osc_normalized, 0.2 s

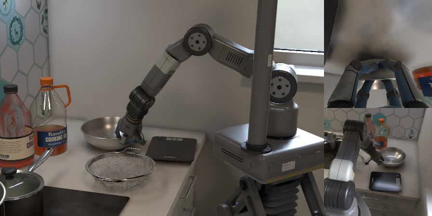R 450 311 897, 55 1 -84, 58 71 39, 1, tips 0 -9 119, 10 0 122, 0 6 123, -6 0 123. Camera -1138 1142 1587, 81 -50 -30, -52 -85 2

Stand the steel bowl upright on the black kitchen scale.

[-0.001, 0.001, 0.023, 0.000, 0.000, 0.000, 1.00, 0.000, -0.005, 0.007, 0.000, 0.000, 0.000, 0.000, 0.000, 0.000, 0.000, 0.000, 0.000]
